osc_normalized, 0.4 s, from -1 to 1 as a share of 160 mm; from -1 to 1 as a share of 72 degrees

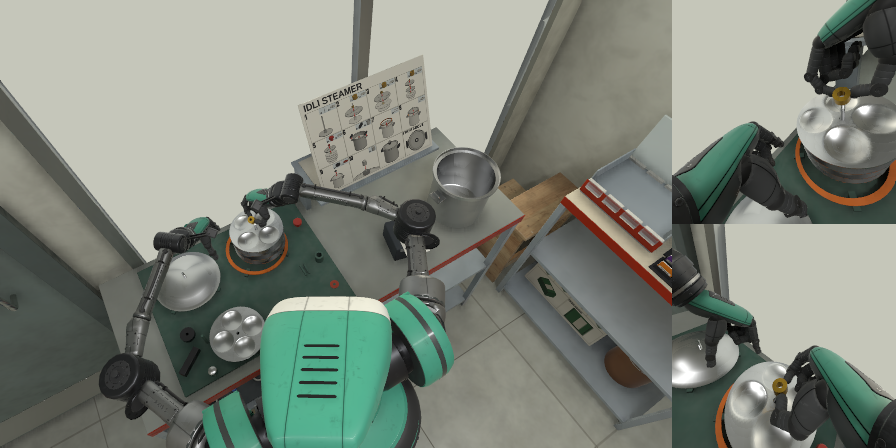R 615 -59 171, -8 33 -94, 97 26 1, 8, tips 18 29 106, 18 61 108, 6 44 65, -10 42 58, -21 41 53. L 639 63 124, -10 -24 -96, -90 44 -1, 59, tips 15 5 125, 15 -93 127, 6 -43 72, -10 -41 64, -22 -39 58. Base. Camera -116 91 1252, 46 -28 -84, -52 -86 0

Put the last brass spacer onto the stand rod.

[0.000, -0.004, -0.015, 0.022, 0.012, 0.000, 0.91, 0.000, -0.006, 0.002, 0.000, -0.012, 0.000, 0.000, 0.000, 0.006, 0.001, 0.001, 0.006, 0.000, 0.000, 0.000, 0.000, 0.000, 0.000, 0.000, 0.000, 0.000, -0.23, 0.000, 0.000, 0.000, 0.000, 0.000, 0.000, 0.000, 0.000, 0.000, 0.000, 0.000, 0.000, 0.000, 0.000, 0.000, 0.000, 0.000, 0.000]
